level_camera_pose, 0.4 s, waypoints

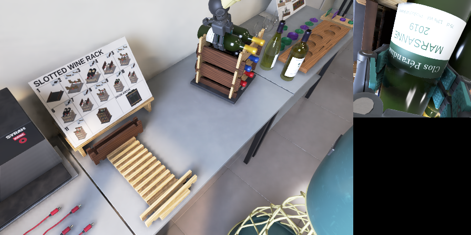R 229 628 1006, 26 90 35, 53 -44 73, 73. Base. Camera 1708, 0 77 63, 100 0 0
R557657501526590535553456573073 B500500500

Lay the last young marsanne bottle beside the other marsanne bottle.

R557658501525590536553456573063
